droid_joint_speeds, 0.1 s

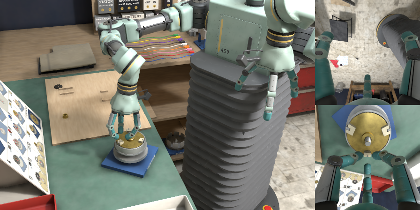R joints 84 25 -83 91 -140 111 154, 567 -103 906, 17 -1 -99, 56 82 8, 24, tips 0 -20 146, 17 10 146, -17 10 146. L joints 128 53 -99 111 -106 127 -76, 401 273 1133, 0 0 -100, 0 -100 0, 142, tips 0 82 147, 71 -41 147, -71 -41 147. Torso joints 329. Base. Camera 1159 589 1601, -62 -57 -54, -68 73 2

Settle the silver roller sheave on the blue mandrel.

[0.13, -0.01, -0.01, -0.02, 0.12, 0.08, -0.19, 0.83, 0.000, 0.000, 0.000, 0.000, 0.000, 0.000, 0.000, 0.000, 0.000, 0.00, 0.00, 0.00, 0.00, 0.00, 0.00, 0.00, 0.00, 0.000, 0.000, 0.000, 0.000, 0.000, 0.000, 0.000, 0.000, 0.000, 0.000, 0.000, 0.000, 0.00]
